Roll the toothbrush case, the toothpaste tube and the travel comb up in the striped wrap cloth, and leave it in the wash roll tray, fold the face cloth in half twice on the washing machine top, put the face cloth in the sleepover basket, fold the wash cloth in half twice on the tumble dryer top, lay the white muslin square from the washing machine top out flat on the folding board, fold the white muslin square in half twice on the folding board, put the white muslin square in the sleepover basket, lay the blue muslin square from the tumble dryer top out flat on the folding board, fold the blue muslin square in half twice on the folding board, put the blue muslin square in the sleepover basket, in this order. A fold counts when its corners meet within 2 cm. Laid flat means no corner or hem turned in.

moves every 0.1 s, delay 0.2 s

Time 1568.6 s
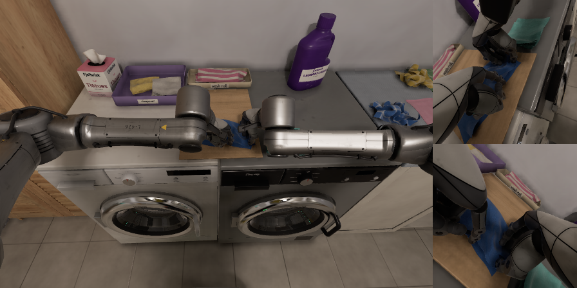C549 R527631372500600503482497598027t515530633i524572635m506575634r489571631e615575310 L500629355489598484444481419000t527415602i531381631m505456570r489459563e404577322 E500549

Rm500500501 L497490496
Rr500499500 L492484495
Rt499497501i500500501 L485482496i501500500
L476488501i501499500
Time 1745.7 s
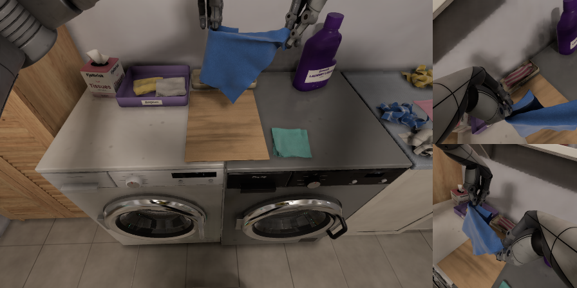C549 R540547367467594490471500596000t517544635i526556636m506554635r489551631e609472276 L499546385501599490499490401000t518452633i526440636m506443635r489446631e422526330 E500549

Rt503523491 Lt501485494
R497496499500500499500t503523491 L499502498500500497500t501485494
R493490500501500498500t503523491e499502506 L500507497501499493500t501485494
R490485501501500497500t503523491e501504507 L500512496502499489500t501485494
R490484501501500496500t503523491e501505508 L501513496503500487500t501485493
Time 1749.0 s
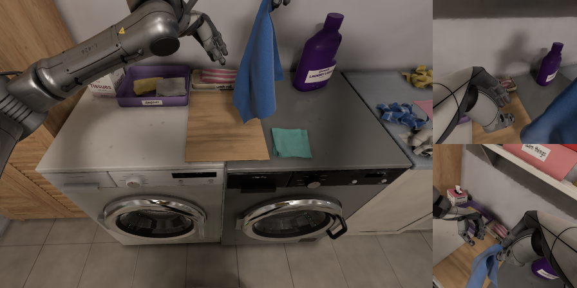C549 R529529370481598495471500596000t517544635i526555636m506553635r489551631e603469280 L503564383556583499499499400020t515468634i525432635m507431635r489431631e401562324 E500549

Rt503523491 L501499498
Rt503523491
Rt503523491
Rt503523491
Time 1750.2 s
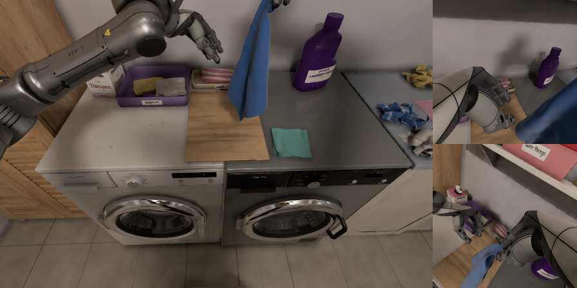C549 R529529370481598495471500596000t517544635i526555636m506553635r489551631e603469279 L499562382563578498498499400025t515470634i525429635m507429635r489428631e394563321 E500549

Rt503523491 L485504495499503488500t499504500i500496500m500496500r500496500
Rt503523491 L490514495499503487500t500501500i500499500m500499500r500499500
Rt503523491 L493520495498503486500t499504500i500496500m500496500r500496500
Rt503523491 L494521495498503485500t500501500i500499500m500499500r500499500
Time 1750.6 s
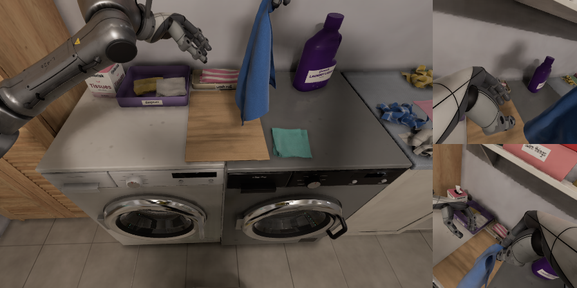C549 R529528370481598495471500596000t517544635i526555636m506553635r489551631e603469280 L491561380574567495493500400031t515473634i525426635m507425635r489425631e386570313 E500549

Rt503523491 L494521494498503485500t499504500i500496500m500496500r500496500
Rt503523491 L494521494498503486500t500501500i500499500m500499500r500499500
Rt503523491 L495521495498503486500t500503500i500497500m500497500r500498500
Rt503523491 L495521495498503486500t500501500i500499500m500499500
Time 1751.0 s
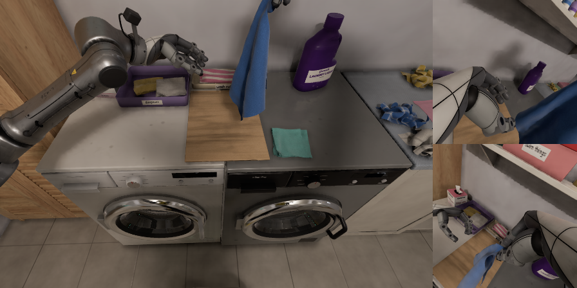C549 R529528370481598495471500596000t517544635i526555636m506553635r489551631e603469280 L489570378586550490489499401038t514476634i525422635m507422635r489421631e382584304 E500549

Rt503523491 L495521495498503485500t500502500i500498500m500498500r500498500
Rt503523491 L495521495498503485500m500499500r500499500e497519482
Rt503523491 L495521494498503486500t500502500r500499500
Rt503523491 L495520494498503486500
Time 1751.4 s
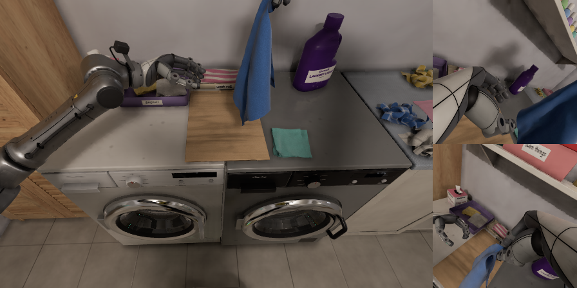C549 R529528370481598495471500596000t517544635i526555636m506553635r489551631e603469280 L487578376594531484484499401042t514478634i525420635m507420635r489419631e380595296 E500549

Rt503523491 L497514496499502490500
Rt503523491
Rt503523491 L500500499
Rt503523491
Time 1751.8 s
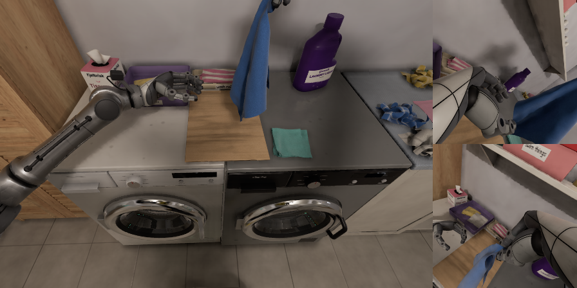C549 R529529370481598495471500596000t517544635i526555636m506553635r489551631e603469280 L485585374597512480480500402045t514480634i525419635m507419635r489418631e380602289 E500549

Rt503523491 L501499498
Rt503523491
Rt503523491
Rt503523491
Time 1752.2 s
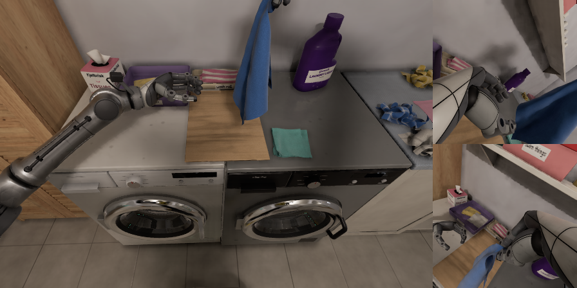C549 R529529370481598495471500596000t517544635i526555636m506553635r489551631e603469280 L485586374597512480480500402045t514480634i525419635m507419635r489418631e380602289 E500549

Rt503523491
Rt503523491
Rt503523491
Rt503523491
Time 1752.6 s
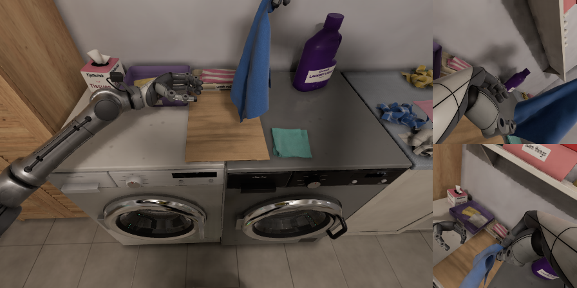C549 R529529370481598495471500596000t517544635i526555636m506553635r489551631e603469280 L485586374597512480480500402045t514480634i525419635m507419635r489418631e380602289 E500549

Rt503523491
Rt503523491
Rt503523491
Rt503523491
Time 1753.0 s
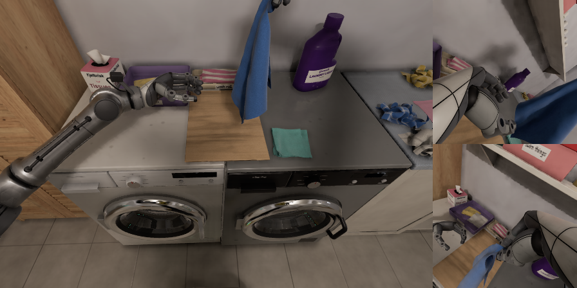C549 R529529370481598495471500596000t517544635i526555636m506553635r489551631e603469280 L485586374597512480480500402045t514480634i525419635m507419635r489418631e380602289 E500549

Rt503523491
Rt503523491
Rt503523491
Rt503523491
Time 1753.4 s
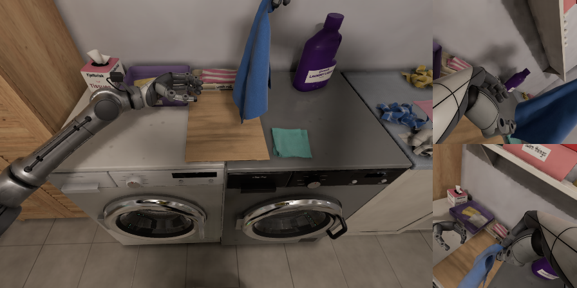C549 R529529370481598495471500596000t517544635i526555636m506553635r489551631e603469280 L485586374597512480480500402045t514480634i525419635m507419635r489418631e380602289 E500549

Rt503523491
Rt503523491
Rt503523491
Rt503523491
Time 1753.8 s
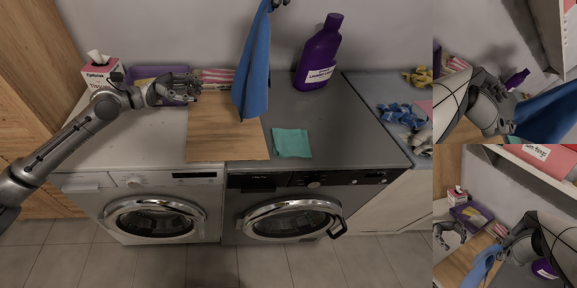C549 R529529370481598495471500596000t517544635i526555636m506553635r489551631e603469280 L485586374597512480480500402045t514480634i525419635m507419635r489418631e380602289 E500549

Rt503523491
Rt503523491
Rt503523491
Rt503523491
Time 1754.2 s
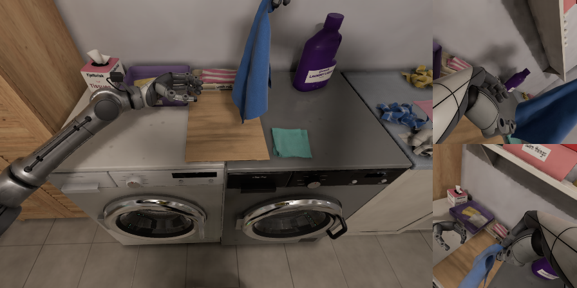C549 R529529370481598495471500596000t517544635i526555636m506553635r489551631e603469280 L485586374597512480480500402045t514480634i525419635m507419635r489418631e380602289 E500549

R500499499500501500500t503523491
R497499501500506498500t503523491
R494498503500510495500t503523491e479490504
R492497504501512493500t503523491e477491507
R491498504501513493500t503523491e475492508
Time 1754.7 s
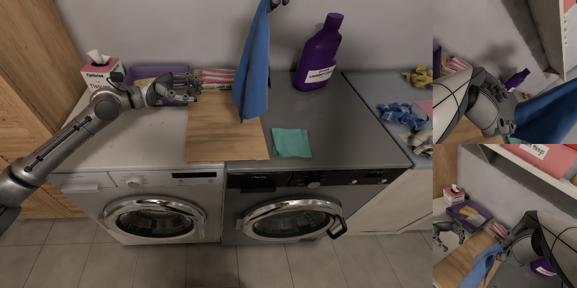C549 R528529371483598495476501597000t517544635i526555636m506553635r489551631e601468280 L485586374597512480480500402045t514480634i525419635m507419635r489418631e380602289 E500549

R492498504500513493500t503523491e475493509
R493498504500513493500t503523491e476496511
R492498504501513493500t503523491e474496511
R492499504501513493500t503523491e469494508
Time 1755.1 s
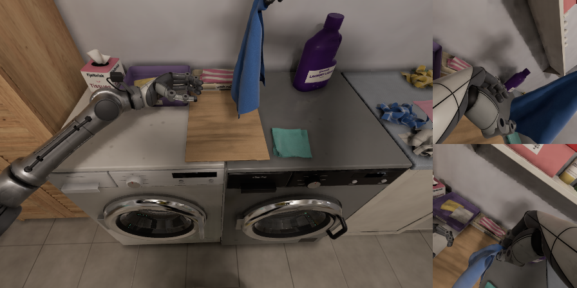C549 R525528373492600497495502600000t517544635i526555636m506553635r489551631e592464282 L485586374597512480480500402045t514480634i525419635m507419635r489418631e380602289 E500549

R492498504500512494500t503523491
R492498504500513494500t503523491e470498511
R492498504500513493500t503523491e473502515
R493499505500513493500t503523491e471503514
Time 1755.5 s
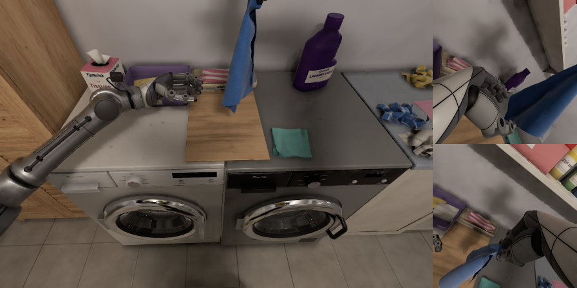C549 R522527376501600498514502599000t517544635i526555636m506553634r489551631e581462285 L485586374597512480480500402045t514480634i525419635m507419635r489418631e380602289 E500549

R494499504500513494500t503523491
R496499503499513495500t503523491
R497498501498513496500t503523491
R498498501498514497500t503523491
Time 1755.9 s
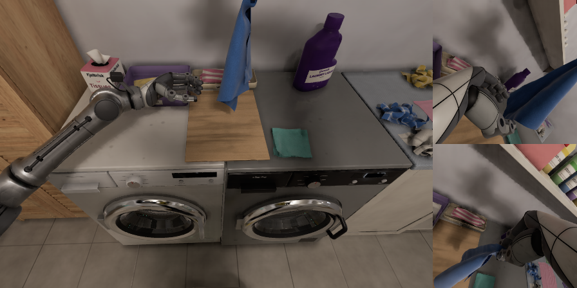C549 R520527378510599497533500594000t517544635i526555636m506552634r489551631e569462289 L485586374597512480480500402045t514480634i525419635m507419635r489418631e380602289 E500549

R498499502498514497500t503523491
R498499502498514497500t503523491
R498499502498514497500t503523491
R498499502498514497500t503523491
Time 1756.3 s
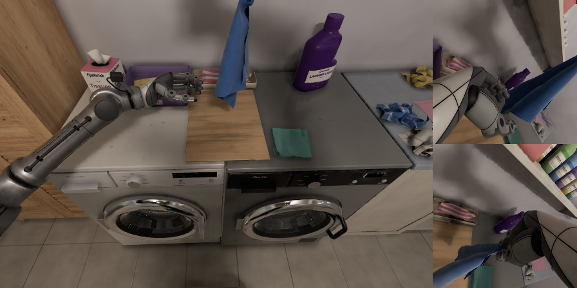C549 R518527379513599491552501586000t517544635i526555636m506552634r489551631e558463292 L485586374597512480480500402045t514480634i525419635m507419635r489418631e380602289 E500549

R498499501498513497500t503523491
R498499501498513497500t503523491e473513512
R499498502497514497500t503523491
R498498502497514497500t503523491
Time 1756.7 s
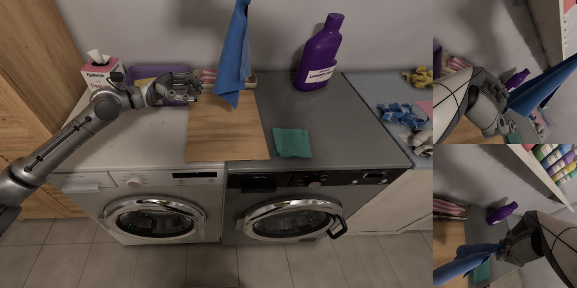C549 R517527380514598485568501574000t517544635i526555636m506552634r489551631e549466296 L485586374597512480480500402045t514480634i525419635m507419635r489418631e380602289 E500549

R498499502498514497500t503523491
R498499501498514497500t503523491
R498499501498514497500t503523491m500496498
R499499501498513497500t503523491
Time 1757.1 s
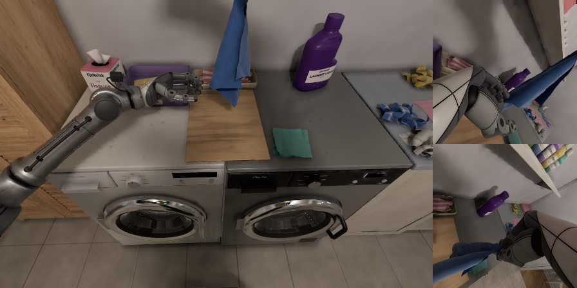C549 R516526381514597478582501558000t517544635i526555636m506552634r489551631e539472300 L485586374597512480480500402045t514480634i525419635m507419635r489418631e380602289 E500549

R500500500499508498500t503523491
Rt503523491
Rt503523491
Rt503523491
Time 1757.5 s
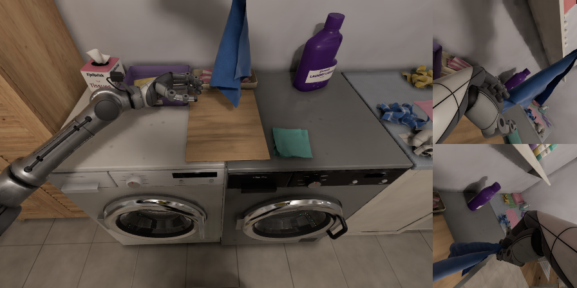C549 R515526382514596474589499545000t517545635i526555636m507552634r489551631e532479305 L485586374597512480480500402045t514480634i525419635m507419635r489418631e381602289 E500549

Rt503523491
Rt503523491
R502500499t503523491
R504500499t503523491
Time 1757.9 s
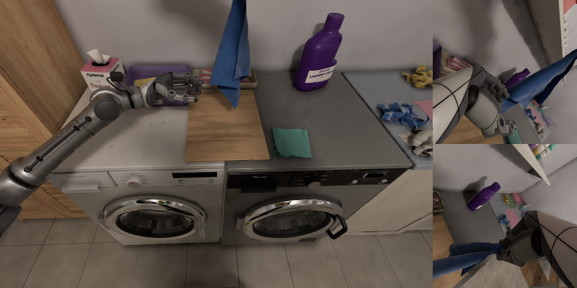C549 R515526382514596474589499545000t517545635i526555636m507552634r489551631e531480305 L485585374597512480480500402045t514480634i525419635m507419635r489418631e380602289 E500549

Rt503523491
R503499498t503523491
Rt503523491
Rt503523491
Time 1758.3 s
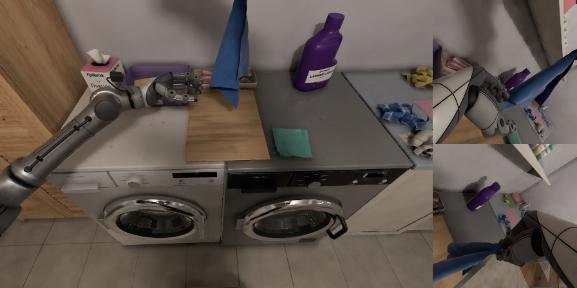C549 R516526382514596474589499545000t517545635i526555636m507552634r489551631e532479305 L485585374597512480480500402045t514480634i525419635m507419635r489418631e380602289 E500549

Rt503523491
Rt503523491
Rt503523491
Rt503523491
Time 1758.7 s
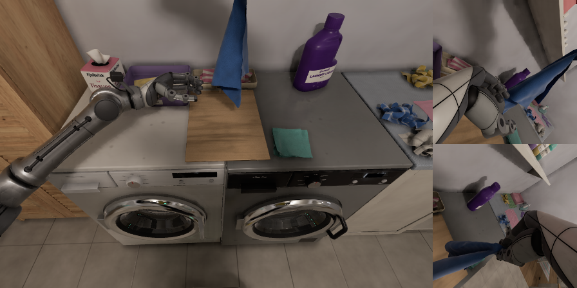C549 R516526382514596474589499545000t517545635i526555636m507552634r489551631e532479305 L485586374597512480480500402045t514480634i525419635m507419635r489418631e380602289 E500549

Rt503523491
Rt503523491
Rt503523491
Rt503523491
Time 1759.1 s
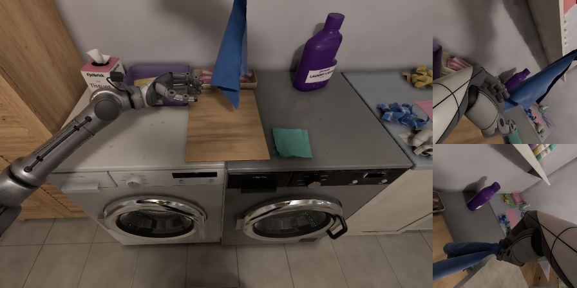C549 R516526382514596474589499545000t517545635i526555636m507552634r489551631e532479305 L485586374597512480480500402045t514480634i525419635m507419635r489418631e380602289 E500549

Rt503523491
Rt503523491
Rt503523491
Rt503523491
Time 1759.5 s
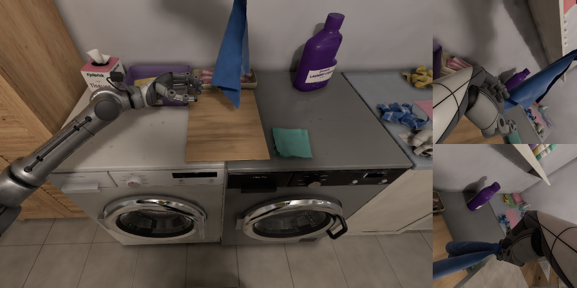C549 R516526382514596474589499545000t517545635i526555636m507552634r489551631e532479305 L485586374597512480480500402045t514480634i525419635m507419635r489418631e380602289 E500549

Rt503523491
Rt503523491
Rt503523491
Rt503523491
Rt503523491
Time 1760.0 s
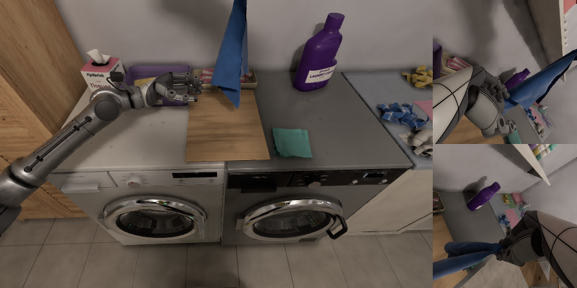C549 R516526382514596474589499545000t517545635i526555636m507552634r489551631e532479305 L485586374597512480480500402045t514480634i525419635m507419635r489418631e380602289 E500549

Rt503523491
Rt503523491 L504500498500499498500t500499500i500499500r500501500
R501497498t503523491 L511502495499496495500t500495499i500502500m500501500
R501495498t503523491 L517504492499494492500t500499500i500500501
R502494498t503523491 L520504491500493491500t500499500i500503500m500502500r500502500
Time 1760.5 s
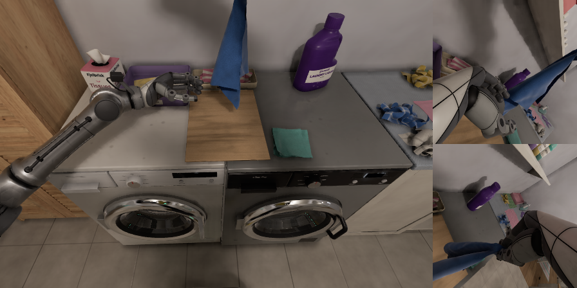C549 R516526382514596474589499545000t517545635i526555636m507552634r489551631e532479305 L486586374597511480480500402045t514480634i525419635m507419635r489419631e381603289 E500549

R502494498t503523491 L521505491499493490500t500496500r500503500
R502494498499500500500t503523491 L521505491499493490500t500501500i500501500r500501500
R501494498t503523491 L520504492499492490500t500498500i500503500m500503500r500503500
R501495498t503523491 L519503494500492490500t500497500i500502500m500501500r500502500
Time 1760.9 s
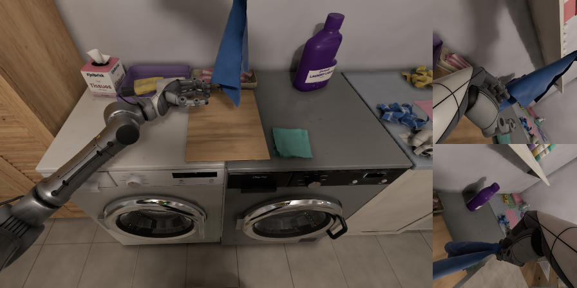C549 R515524382514596474589499545000t517545635i526555636m507552634r489551631e532479305 L493587372599499490490501401040t514477634i525421635m507421635r489421631e390616283 E500549

R501495498t503523491 L519502496500493490500t500501500i500501500r500501500
R501494498t503523491 L518501500500494490500t500499500i500502500m500502500r500501500
R501494499t503523491e493505502 L517500503500494490500t500497500m500502500r500502500
R501495499t503523491 L516499504501493490500t500501500i500501500m500501500r500501500
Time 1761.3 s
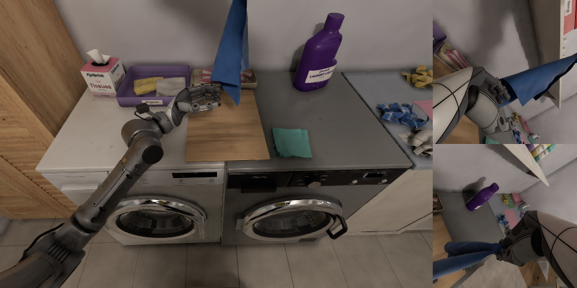C549 R515522382514595473589500545000t517545635i526555636m507552634r489551631e531480305 L500588370599484500500501400036t514475634i525423635m507422635r489423631e410632274 E500549

R500495498t503523491 L516500504501493490500t500498500i500502500m500502500r500502500
R501494498t503523491 L516499504501494490500t500497500m500501500r500501500
R501495498t503523491 L514499503500495491500t500500501i500501500
Rt503523491 L509499501500497495500t500499500
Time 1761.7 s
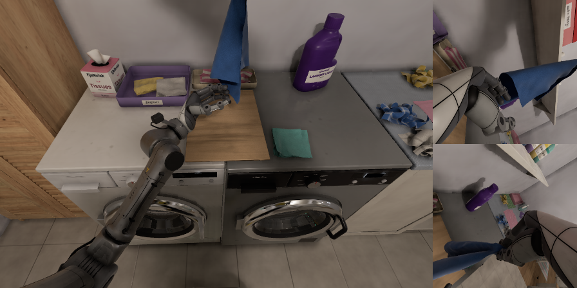C549 R515520382514595473589500545000t517545635i526555636m507552634r489551631e529480305 L507588372595470509510501400034t514475634i525425635m507424635r489425631e428639268 E500549

R501499498t503523491 Lm500501500
Rt503523491
Rt503523491
Rt503523491
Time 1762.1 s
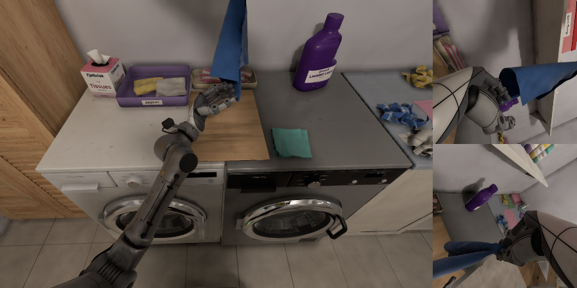C549 R515519382514595473589500545000t517545635i526555636m507552634r489551631e528481305 L510588374592463513514500401031t515473634i525426635m507425635r489426631e437641266 E500549

Rt503523491
Rt503523491
Rt503523491 L501499499
Rt503523491
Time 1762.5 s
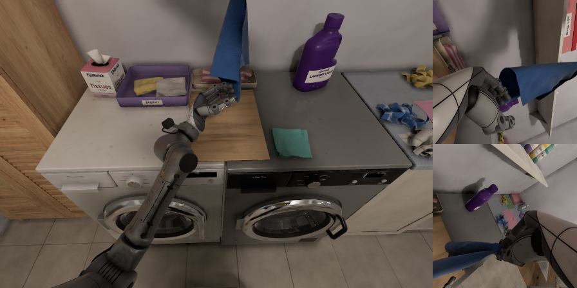C549 R515519382514595473589500545000t517545635i526555636m507552634r489551631e529481305 L510588374592463513514500401030t515472634i525426635m507426635r489426631e438641266 E500549

Rt503523491
Rt503523491
Rt503523491
Rt503523491
